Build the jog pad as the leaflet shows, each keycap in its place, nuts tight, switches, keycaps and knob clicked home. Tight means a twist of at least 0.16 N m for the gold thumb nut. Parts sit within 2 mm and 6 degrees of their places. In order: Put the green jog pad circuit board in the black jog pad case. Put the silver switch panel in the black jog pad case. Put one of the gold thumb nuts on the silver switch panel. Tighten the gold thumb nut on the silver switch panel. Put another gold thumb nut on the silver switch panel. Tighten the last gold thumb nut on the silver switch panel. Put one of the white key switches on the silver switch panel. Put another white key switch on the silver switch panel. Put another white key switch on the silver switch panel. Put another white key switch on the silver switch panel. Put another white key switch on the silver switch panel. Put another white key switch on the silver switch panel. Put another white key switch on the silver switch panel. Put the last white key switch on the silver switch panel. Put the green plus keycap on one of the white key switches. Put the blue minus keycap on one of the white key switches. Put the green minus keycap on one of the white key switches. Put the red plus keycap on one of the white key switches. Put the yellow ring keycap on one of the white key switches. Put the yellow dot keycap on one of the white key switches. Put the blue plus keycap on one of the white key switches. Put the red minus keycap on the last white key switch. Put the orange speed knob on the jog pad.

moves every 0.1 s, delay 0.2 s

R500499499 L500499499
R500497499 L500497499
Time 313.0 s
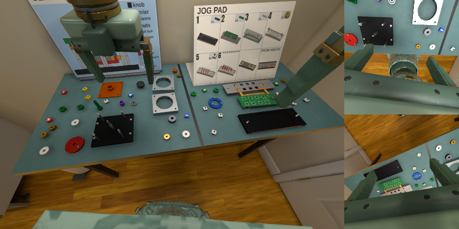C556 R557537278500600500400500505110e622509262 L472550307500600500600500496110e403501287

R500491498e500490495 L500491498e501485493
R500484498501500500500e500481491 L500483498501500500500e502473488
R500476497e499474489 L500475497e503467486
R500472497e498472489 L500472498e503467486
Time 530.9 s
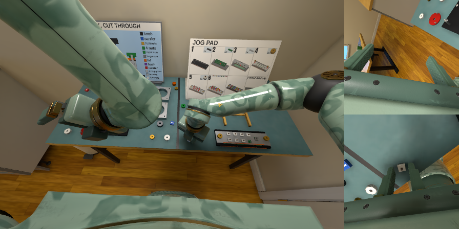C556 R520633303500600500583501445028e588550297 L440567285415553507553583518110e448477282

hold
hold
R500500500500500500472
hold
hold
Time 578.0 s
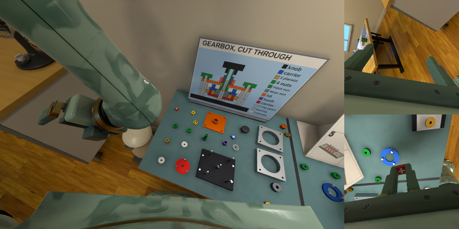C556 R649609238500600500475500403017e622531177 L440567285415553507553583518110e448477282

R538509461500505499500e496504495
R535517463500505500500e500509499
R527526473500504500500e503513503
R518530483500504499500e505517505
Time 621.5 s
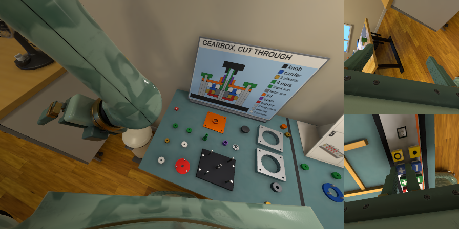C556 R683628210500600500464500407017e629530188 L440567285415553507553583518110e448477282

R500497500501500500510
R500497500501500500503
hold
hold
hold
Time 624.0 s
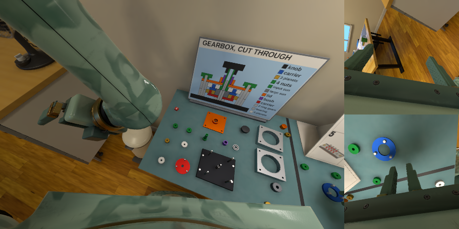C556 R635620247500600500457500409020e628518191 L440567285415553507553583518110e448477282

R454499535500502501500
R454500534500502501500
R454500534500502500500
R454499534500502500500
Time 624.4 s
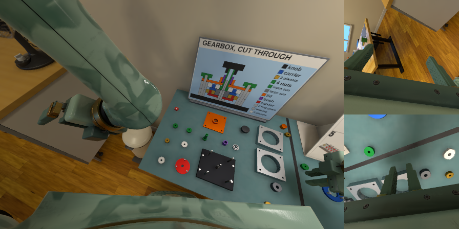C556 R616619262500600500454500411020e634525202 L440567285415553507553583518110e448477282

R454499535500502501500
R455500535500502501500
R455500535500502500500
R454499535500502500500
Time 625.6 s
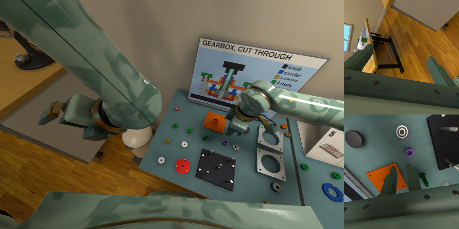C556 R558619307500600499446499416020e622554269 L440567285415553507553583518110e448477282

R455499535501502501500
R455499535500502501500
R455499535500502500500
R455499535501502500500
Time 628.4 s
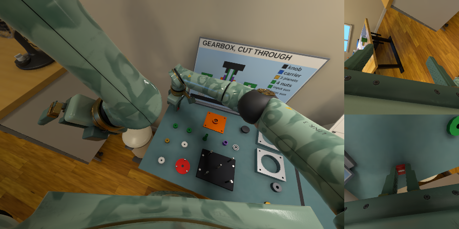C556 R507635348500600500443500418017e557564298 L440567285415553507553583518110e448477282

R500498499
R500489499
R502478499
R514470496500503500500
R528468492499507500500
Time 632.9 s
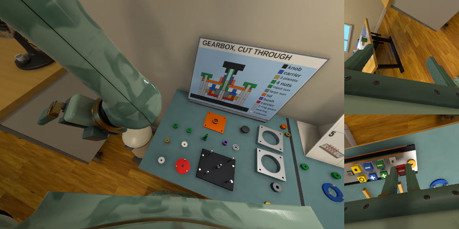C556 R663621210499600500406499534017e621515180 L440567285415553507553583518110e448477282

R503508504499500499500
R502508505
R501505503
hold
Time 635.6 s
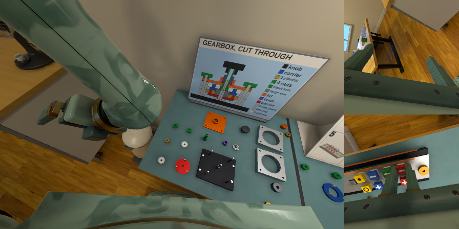C556 R666628209499600500407499536017e624521181 L440567285415553507553583518110e448477282

hold
R500498500500500500510
R500498500500500500503
hold
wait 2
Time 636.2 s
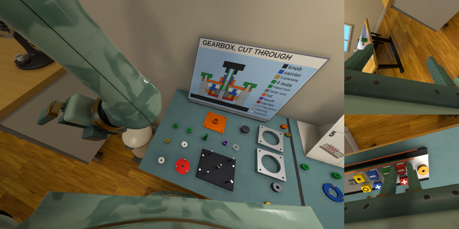C556 R666628209499600500407499536020e624521182 L440567285415553507553583518110e448476282

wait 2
R500488499
R499477500500498500500
R497478503500488500500
R495487508500476499500e497494497
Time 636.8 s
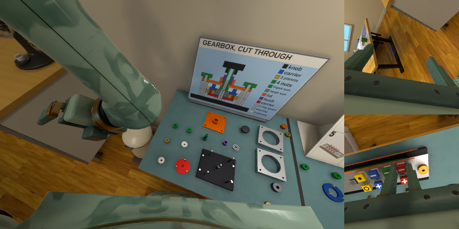C556 R666626209499600500407499536020e623520181 L440567285415553507553583518110e448477282

R494493511500469499500e498497498
R493494512500466500500
R492495512500466500500
R492495513500466499500
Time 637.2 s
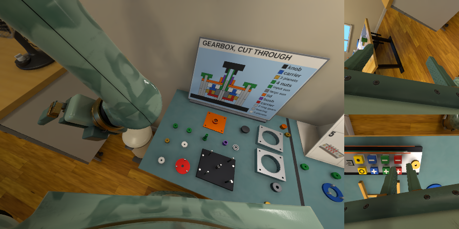C556 R665620212500600500400500507020e621516180 L440567285415553507553583518110e448477282

R493495513500467499500
R493495513500466500500e500498501
R492495513501466500500
R492495512501466500500
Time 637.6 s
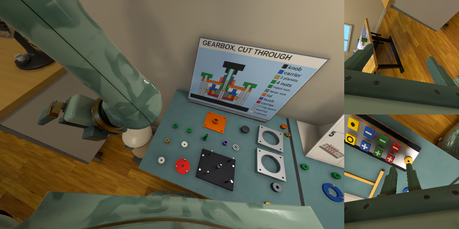C556 R662618217500600500409500458020e622513182 L440567285415553507553583518110e448477282

R492495512500466499500
R492495513500466499500
R492495514500466500500
R493496513500467500500e502499503
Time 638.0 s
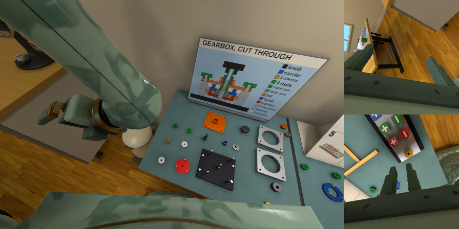C556 R658616223500600500441500420020e622512183 L440567285415553507553583518110e448477282

R492496513501466499500e501500502
R492496513501466499500e501498503
R492495513500466500500e502497505
R493495513500467500500e503498506
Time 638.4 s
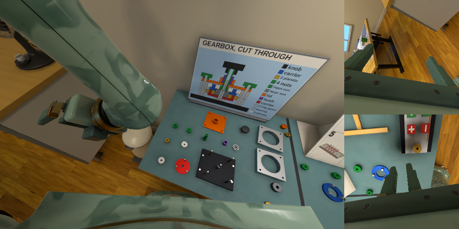C556 R655614228500600500487500401020e623511184 L440567285415553507553583518110e448477282

R492496513500466500500e502498504
R492496512501466499500
R493496513501466499500
R493496513500467500500
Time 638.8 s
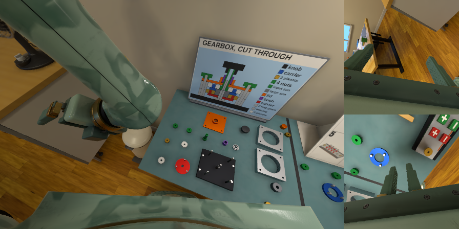C556 R652612234500600500536500407020e624510187 L440567285415553507553583518110e448477282

R493496513500466500500
R493495514501466500500
R493495514501466499500
R493495513500467499500e503501505
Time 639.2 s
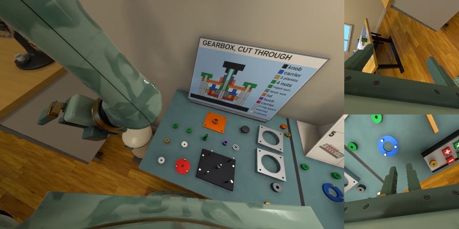C556 R649611240500600500576500435020e625509190 L440567285415553507553583518110e448477282

R493496513500466500500
R494496514500466500500
R494496514500466500500
R494495514501466499500
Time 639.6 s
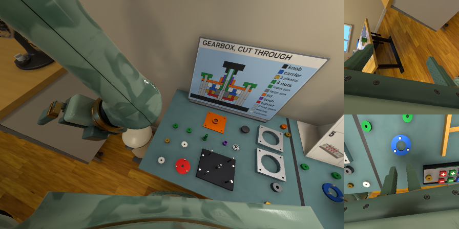C556 R646609246500600500598500480020e626509192 L440567285415553507553583518110e448477282

R494495513501466500500
R494496513500466500500
R495496514500466500500e504503507
R496495515501467499500e504504506
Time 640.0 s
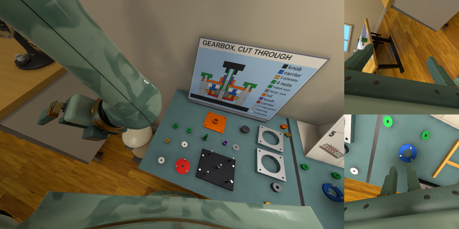C556 R644607251500600500596500529020e628508196 L440567285415553507553583518110e448477282

R495495514501466499500e504503507
R495496513500466500500
R496496514500466500500
R496496515501466500500
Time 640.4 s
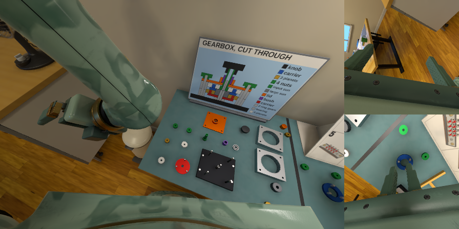C556 R642605258500600500570500572020e629509199 L440567285415553507553583518110e448477282

R496495514500466499500
R497495515500467499500
R496494519500471500500
R495493525501476500500
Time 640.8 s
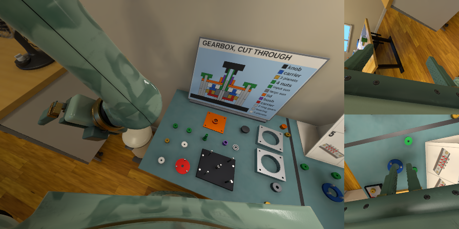C556 R640604264500600500526500597020e631510203 L440567285415553507553583518110e448477282

R494490537500485500500e510518520
R495487548e513528528
R496486553e513536534
R499487555e511546538
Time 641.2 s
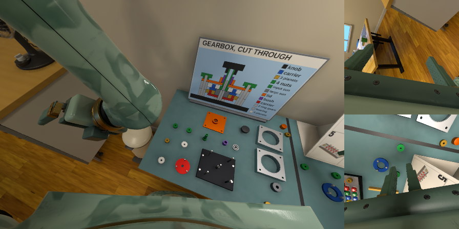C556 R639601275500600500491500600020e634514210 L440567285415553507553583518110e448477282

R500493555501500499500
R500501554
R500516550
R500529544
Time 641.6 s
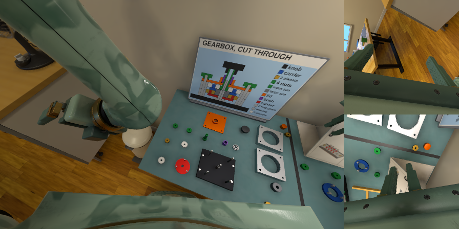C556 R638596298499600500491500600020e639533226 L440567285415553507553583518110e448477282

R500541532
R500547520501500499500
R500542510
R500530504
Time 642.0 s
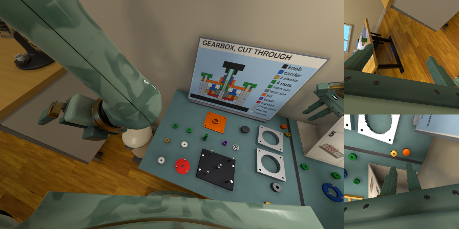C556 R637607316499600499491500600020e634554244 L440567285415553507553583518110e448477282

R501515501
R500505500
R500500500
hold
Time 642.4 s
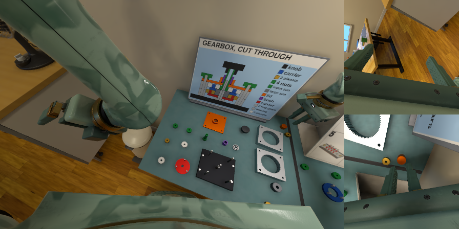C556 R637621319499600500491500600020e631560247 L440567285415553507553583518110e448477282

R500501500500500500513
R500509499
R500518499
R501523499
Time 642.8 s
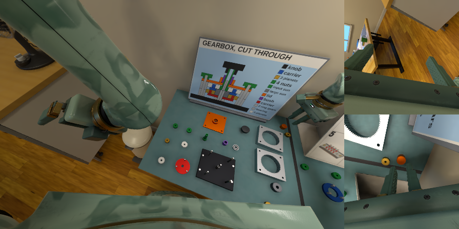C556 R637621319500600500491500600025e631560247 L440567285415553507553583518110e448477282

R501523500
R500520500
R500515500
R500508500
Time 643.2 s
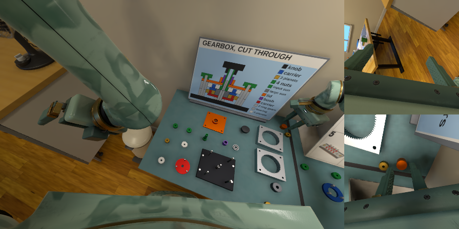C556 R638630319500600500491500600033e629564248 L440567285415553507553583518110e448477282

hold
hold
hold
hold
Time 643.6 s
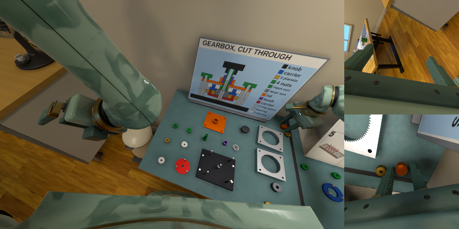C556 R638634319500600500491500600033e628566248 L440567285415553507553583518110e448477282

R500499499500501500467
hold
hold
R499500500
R499498500
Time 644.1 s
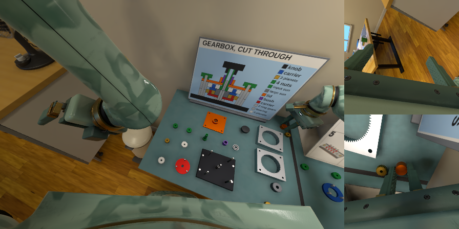C556 R638634319500600500492500600023e629566248 L440567285415553507553583518110e448477282

R500489500
R500478497
R496470485500507500500
R492468470499514500500
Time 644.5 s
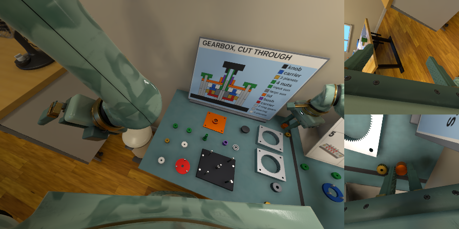C556 R638631319500600500492500600023e629565248 L440567285415553507553583518110e448477282

R490474456499518501500e518469458
R488483447499519501500
R485489444499519501500
R482492444499519501500e503402481
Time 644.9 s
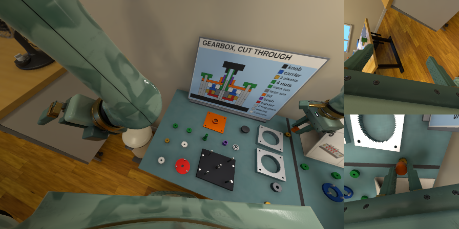C556 R635620305501600501512499599023e635555236 L440567285415553507553583518110e448477282

R482494443499520502500e493415487
R486495441500521502500e487434483
R487496440500521502500
R487496441499520501500
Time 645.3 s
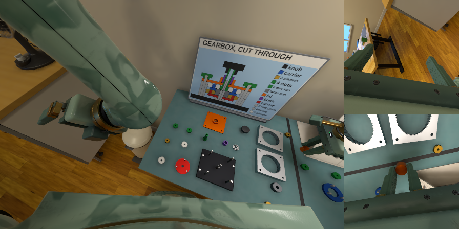C556 R628617282501600500539499592023e637521225 L440567285415553507553583518110e448477282

R490495441499520501500
R495495441499520501500
R504495443500520501500
R513495445500518500500
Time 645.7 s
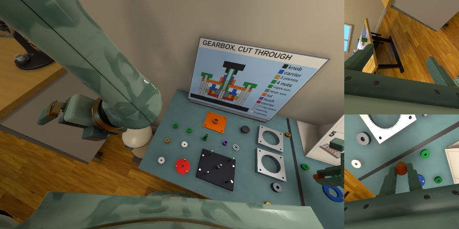C556 R624614257500600500563500577023e630502217 L440567285415553507553583518110e448477282

R525495450500511500500
R536495455
R545495463499500499500
R549495469
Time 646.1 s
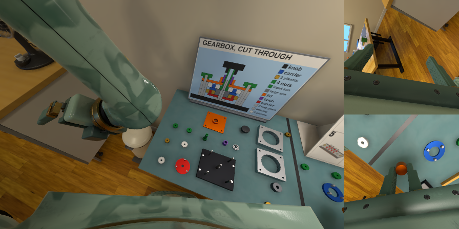C556 R631612235499600501578500563023e623492207 L440567285415553507553583518110e448477282

R552495473
R554495476500500500500
R554496478
R554496478
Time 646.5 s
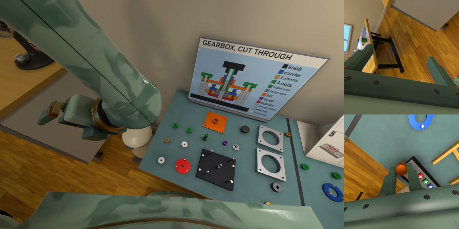C556 R651610222500600500578500563023e620495196 L440567285415553507553583518110e448477282

R554497478
R554500478
R553506478
R552512478
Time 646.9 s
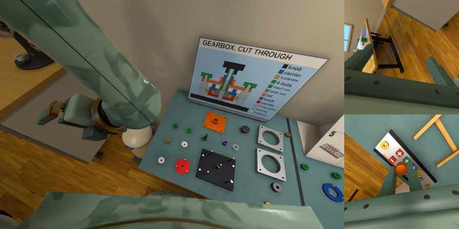C556 R674609213499600500578501562023e624504191 L440567285415553507553583518110e448477282

R540522483
R527529489
R515524493
R507514496
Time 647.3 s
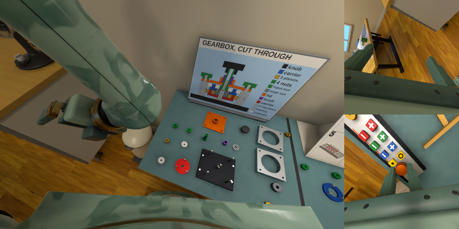C556 R692616205498600501578501563023e631520196 L440567285415553507553583518110e448477282

hold
R500502499
hold
hold
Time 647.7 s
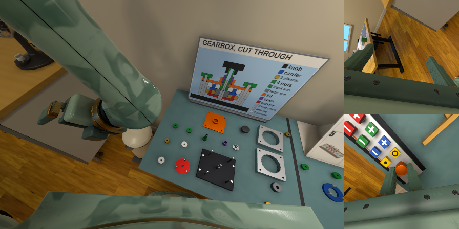C556 R695621203499600500578500563023e634528200 L440567285415553507553583518110e448477282

R500502497500500499500
R500505494
R500507494
R501507496
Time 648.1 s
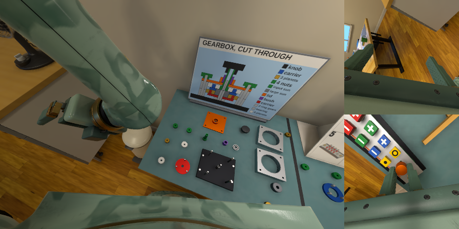C556 R696622202500600500578500563023e634528200 L440567285415553507553583518110e448477282

R502506497
R502505498
R500504499
R500503499
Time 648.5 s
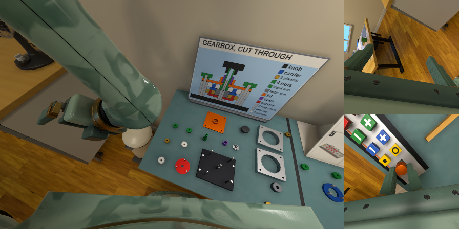C556 R696625200500600500578500563023e634531200 L440567285415553507553583518110e448477282

hold
hold
hold
hold
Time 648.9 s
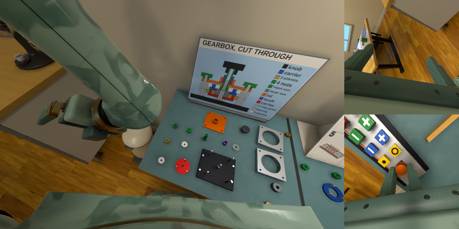C556 R696626200500600500578500563023e635533201 L440567285415553507553583518110e448477282

R500502500
R500504500
R500504500
R500503500
R499502500
hold
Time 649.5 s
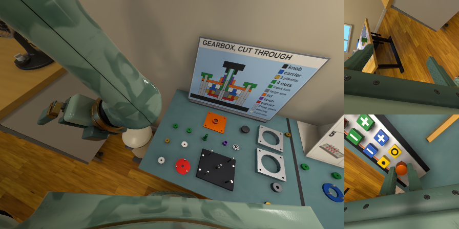C556 R696627201500600500578500563023e635534201 L440567285415553507553583518110e448477282

hold
R500504500
R500506500
R500508500
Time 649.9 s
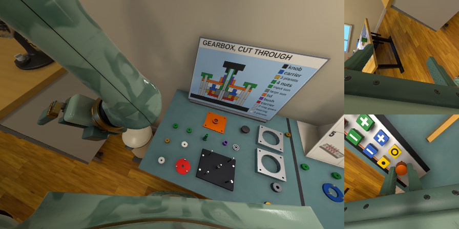C556 R696627201501600500578500563023e635534201 L440567285415553507553583518110e448477282

R500510501
hold
hold
R499503500
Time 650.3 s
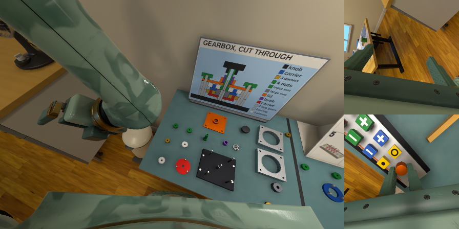C556 R697628200501600500578500563023e636535202 L440567285416553507553583518110e449477282

R499500500
R499497500
R500495500
hold
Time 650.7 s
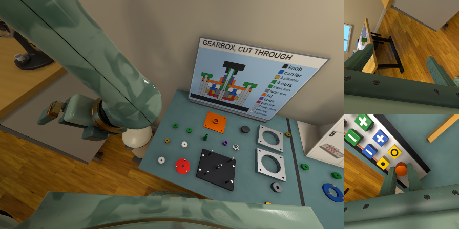C556 R696628200500600500578500563023e635534201 L440567285415553507553583518110e448477282

R500495500
hold
hold
R499496500501500500510
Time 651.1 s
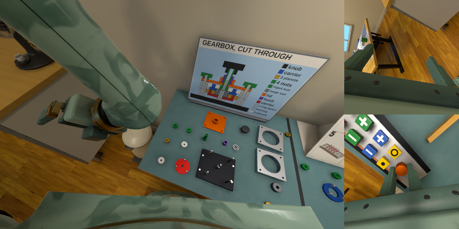C556 R696628201500600500578500563023e635534201 L440567285415553507553583518110e448476282

R499496500501500500507
hold
hold
hold
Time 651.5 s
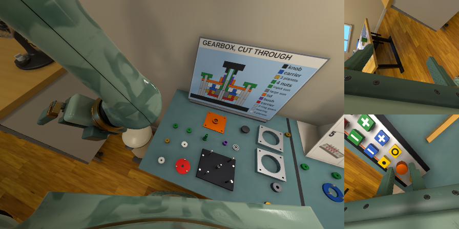C556 R696627201500600501578499563030e635533201 L440567285415553507553583518110e448477282

hold
hold
hold
R500488499
R500477499
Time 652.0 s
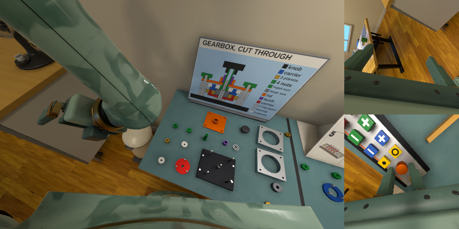C556 R696627201500600501578499563030e635533201 L440567285415553507553583518110e448477282

R500481499
hold
R500500501
hold
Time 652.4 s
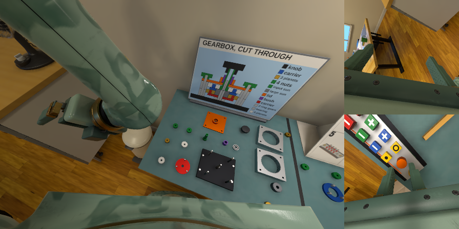C556 R696621201500600501578499563030e634529199 L440567285415553507553583518110e448477282

R497497500500500500540
R487486501e493481486
R476474503
R469467504
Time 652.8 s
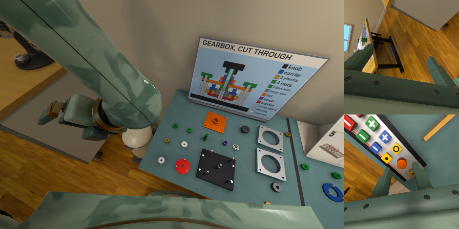C556 R695620201500600501578500563059e634528199 L440567285415553507553583518110e448477282

R466466506
R464466507
R464468507
R471474505
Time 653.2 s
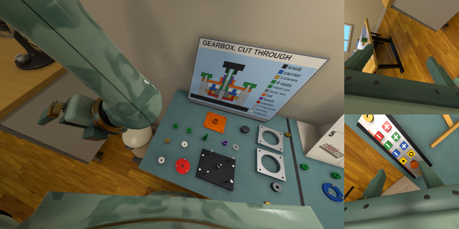C556 R683607203501600500578499563070e626511191 L440567285415553507553583518110e448477282

R480482503500500501500
R490491501
hold
R499500500
